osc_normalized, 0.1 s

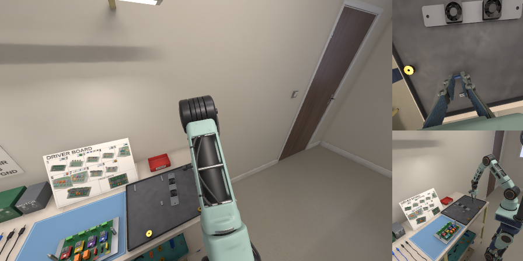R 470 -152 35, 0 0 -100, 100 0 0, 18. Base. Camera 1 96 741, 78 -38 -51, -44 -90 0

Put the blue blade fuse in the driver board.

[0.002, 0.001, 0.040, 0.000, 0.000, 0.000, 1.00, 0.000, 0.000, 0.000]
